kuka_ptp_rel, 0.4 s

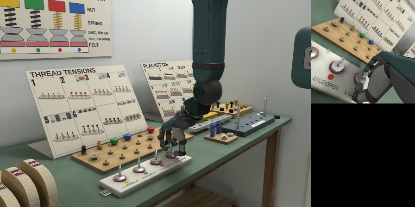R joints 1 65 116 -37 6, 533 6 23, 0 7 -100, 99 -11 0, 21, tips 16 22 107, 17 72 108, 7 43 72. Torso joints 790. Camera -17 574 341, 72 -66 -20, -68 -74 0

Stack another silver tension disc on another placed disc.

PTP_REL {A1 -0.01, A2 -1.89, A3 1.31, A4 0.57, A5 0.01}
GRIP(21.0)
SET_middle({middle_x -1.0, middle_y -0.1, middle_z 1.1})
